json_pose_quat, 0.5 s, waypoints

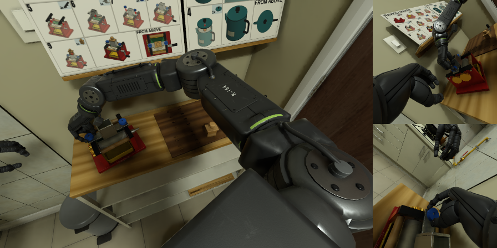R 592 19 139, 1 -1 -100, 40 92 0, 6, tips 0 25 105, 25 49 105, 6 37 61, -8 34 55, -18 33 49. L 568 184 199, 23 -39 -89, -45 77 -45, 20, tips 12 -23 104, 18 -56 105, 3 -55 105, -10 -56 102, -23 -58 92. Base. Head -38 50. Camera 116 -47 607, 51 -40 -76, -62 -79 0
{"right": {"position": [0.592, 0.019, 0.139], "rotation": [0.004, 0.206, 0.979, -0.003], "gripper": 0.006, "thumb": [0.000, 0.025, 0.105], "index": [0.025, 0.049, 0.105], "middle": [0.006, 0.037, 0.061], "ring": [-0.008, 0.034, 0.055], "little": [-0.018, 0.033, 0.049]}, "left": {"position": [0.568, 0.184, 0.199], "rotation": [0.063, -0.256, 0.938, -0.225], "gripper": 0.020, "thumb": [0.012, -0.023, 0.104], "index": [0.018, -0.056, 0.105], "middle": [0.003, -0.055, 0.105], "ring": [-0.010, -0.056, 0.102], "little": [-0.023, -0.058, 0.092]}, "base": [0.000, 0.000, 0.000], "head": [-0.664, 0.867]}

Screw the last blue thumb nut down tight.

{"right": {"gripper": 0.000, "thumb": [0.015, 0.032, 0.102], "index": [0.014, 0.045, 0.103]}, "left": {"position": [0.568, 0.185, 0.199], "ring": [-0.010, -0.057, 0.102], "little": [-0.023, -0.059, 0.092]}, "head": [-0.662, 0.867]}
